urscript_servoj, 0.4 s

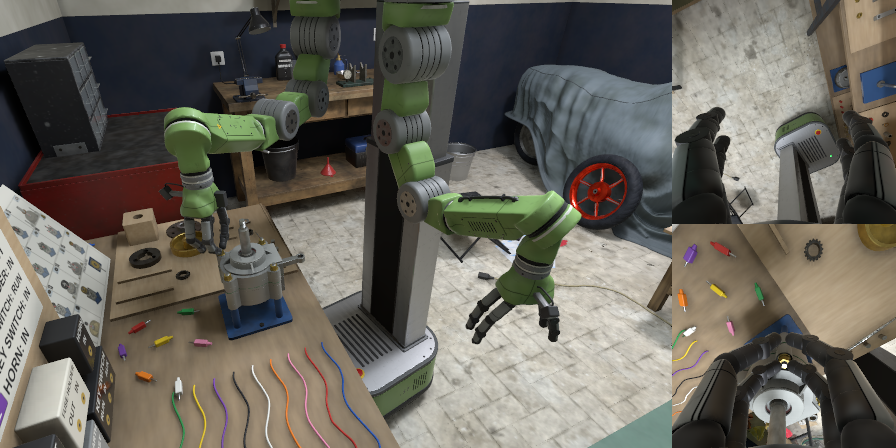R joints -33 25 48 34 129 136 -64, 539 98 165, 0 1 -100, -70 -72 -1, 4, tips 19 -10 147, 18 10 147, -18 11 148, -18 -11 147. L joints 85 -7 32 90 65 -154 128, 114 573 70, 0 0 -100, 85 -53 0, 126, tips 18 74 147, 18 -74 147, -18 -74 147, -18 74 147. Torso joints 723. Base. Camera 693 832 645, -47 -71 -52, -83 55 -1
servoj([-0.5680, 0.4287, 0.8417, 0.5996, 2.2579, 2.3742, -1.1188]) # right
rq_move(248) # right
set_thumb([0.019, -0.010, 0.147]) # right
set_index([0.018, 0.010, 0.147]) # right
set_middle([-0.018, 0.011, 0.148]) # right
set_ring([-0.018, -0.011, 0.147]) # right
servoj([1.4852, -0.1209, 0.5531, 1.5783, 1.1359, -2.6807, 2.2372]) # left
rq_move(0) # left
set_thumb([0.018, 0.074, 0.147]) # left
set_index([0.018, -0.074, 0.147]) # left
set_middle([-0.018, -0.074, 0.147]) # left
set_ring([-0.018, 0.074, 0.147]) # left
set_torso([0.723])
set_base([0.000, 0.000, 0.0000])

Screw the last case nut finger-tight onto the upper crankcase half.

servoj([-0.5750, 0.3840, 0.7689, 0.7842, 2.1525, 2.5103, -0.3499]) # right
rq_move(247) # right
set_index([0.018, 0.010, 0.146]) # right
set_middle([-0.018, 0.007, 0.146]) # right
set_ring([-0.018, -0.009, 0.147]) # right
servoj([1.4839, -0.1206, 0.5537, 1.5777, 1.1358, -2.6811, 2.2386]) # left
set_base([0.000, 0.000, -0.0001])
